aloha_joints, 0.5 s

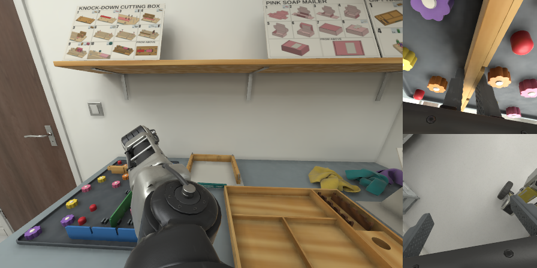R joints 146 53 -123 120 -51 116 -169, 272 -289 252, -32 -34 -88, -73 68 0, 110. L joints 75 114 -136 27 -59 64 -102, -206 795 38, -44 10 -89, -23 -97 0, 17. Torso joints 388. Base. Head 80 18. Camera 56 92 445, 17 94 -31, 98 -17 0
[1.309, 1.991, -2.381, 0.479, -1.028, 1.118, -1.782, 0.16, 2.543, 0.928, -2.143, 2.093, -0.889, 2.020, -2.950, 1.00, 0.388, 0.000, 0.000, 0.000, 1.395, 0.312]

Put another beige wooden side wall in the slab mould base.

[1.113, 2.050, -2.122, 0.529, -1.082, 1.200, -1.790, 0.10, 2.541, 0.929, -2.145, 2.096, -0.892, 2.016, -2.949, 1.00, 0.389, 0.000, 0.000, 0.000, 1.394, 0.312]
